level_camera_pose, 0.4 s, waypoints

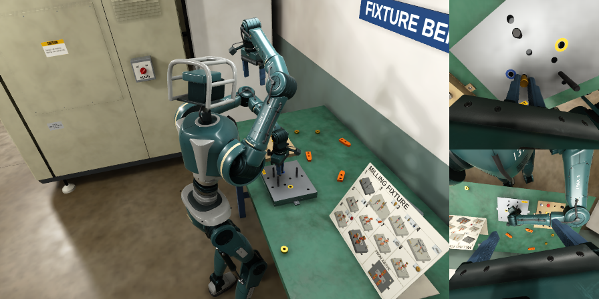R 68 528 1263, 0 100 0, -50 0 87, 110. L 169 1021 1229, 0 100 0, -56 0 -83, 17. Base. Camera 1085, -6 57 82, 99 11 0
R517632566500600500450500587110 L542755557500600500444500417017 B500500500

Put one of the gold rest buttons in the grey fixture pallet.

L542756557500600500444500417000
